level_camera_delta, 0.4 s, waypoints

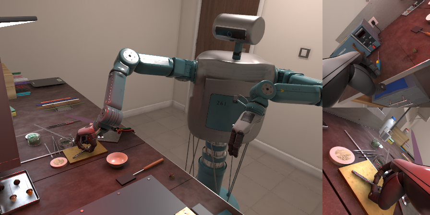R -273 561 826, -10 99 0, -84 -9 53, 0, tips 19 37 106, 22 52 107, 6 44 63. L 281 424 679, -6 100 -7, 58 10 81, 25, tips 15 -27 124, 21 -66 125, 4 -67 126. Camera 569, 3 39 92, 100 -7 0

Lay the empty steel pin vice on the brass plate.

R500500500500500500501t501505498i499494496m500500500 L508498499500499499501t500500500i500500500
